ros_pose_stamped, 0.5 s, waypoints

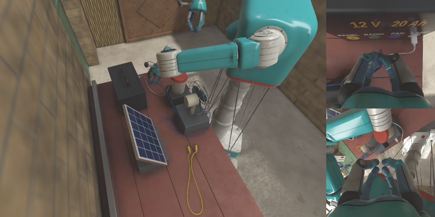R 313 49 387, -5 54 -84, -77 -56 -31, 13, tips 0 -14 123, 13 0 123, 0 13 123, -14 0 123. L 510 173 96, 46 28 -84, 89 -18 43, 0, tips 0 2 120, 6 0 122, 0 -12 121, -13 0 121. Base. Camera 188 866 848, 20 -56 -80, -95 -32 -1
right_pose: {position: {x: 0.3127, y: 0.0487, z: 0.3873}, orientation: {x: -0.872, y: 0.399, z: 0.141, w: 0.244}}
right_gripper: {position: 0.0129}
right_thumb: {thumb_x: 0.0000, thumb_y: -0.0135, thumb_z: 0.1229}
right_index: {index_x: 0.0128, index_y: 0.0000, index_z: 0.1230}
right_middle: {middle_x: 0.0000, middle_y: 0.0128, middle_z: 0.1228}
right_ring: {ring_x: -0.0136, ring_y: 0.0000, ring_z: 0.1234}
left_pose: {position: {x: 0.5099, y: 0.1725, z: 0.0963}, orientation: {x: 0.716, y: 0.639, z: 0.278, w: 0.050}}
left_gripper: {position: 0.0004}
left_thumb: {thumb_x: 0.0000, thumb_y: 0.0021, thumb_z: 0.1198}
left_index: {index_x: 0.0057, index_y: 0.0000, index_z: 0.1221}
left_middle: {middle_x: 0.0000, middle_y: -0.0118, middle_z: 0.1211}
left_ring: {ring_x: -0.0129, ring_y: 0.0000, ring_z: 0.1214}
base: {forward: 0.0000, left: 0.0000, turn_left: 0.000}

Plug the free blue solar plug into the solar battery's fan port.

right_pose: {position: {x: 0.3123, y: 0.0489, z: 0.3874}, orientation: {x: -0.872, y: 0.399, z: 0.141, w: 0.244}}
right_gripper: {position: 0.0132}
right_thumb: {thumb_x: 0.0000, thumb_y: -0.0128, thumb_z: 0.1230}
right_index: {index_x: 0.0124, index_y: 0.0000, index_z: 0.1225}
right_middle: {middle_x: 0.0000, middle_y: 0.0126, middle_z: 0.1227}
right_ring: {ring_x: -0.0135, ring_y: 0.0000, ring_z: 0.1226}
left_pose: {position: {x: 0.5486, y: 0.1382, z: 0.0591}, orientation: {x: 0.685, y: 0.639, z: 0.350, w: 0.010}}
left_gripper: {position: 0.0000}
left_thumb: {thumb_x: 0.0000, thumb_y: -0.0207, thumb_z: 0.0998}
left_index: {index_x: -0.0302, index_y: 0.0000, index_z: 0.0842}
left_middle: {middle_x: 0.0000, middle_y: 0.0222, middle_z: 0.0901}
left_ring: {ring_x: 0.0220, ring_y: 0.0000, ring_z: 0.0904}
